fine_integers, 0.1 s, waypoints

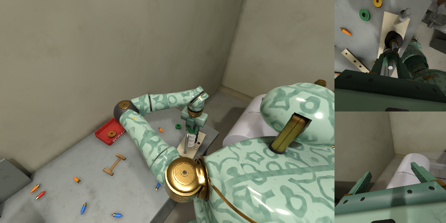R 520 -342 1008, 92 -20 -34, -21 -98 2, 110. L 414 129 943, -1 0 -100, -60 -80 1, 35. Base. Camera -115 312 1594, 72 -8 -69, -11 -99 1
52007,-34159,100764,24540,-2355,17133,11000,41420,12926,94277,29768,-9952,-134,3472,0,0,0

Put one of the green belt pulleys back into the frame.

52043,-34131,100804,24418,-2364,17323,11000,41460,12918,94302,29764,-9950,-125,5072,10,11,5
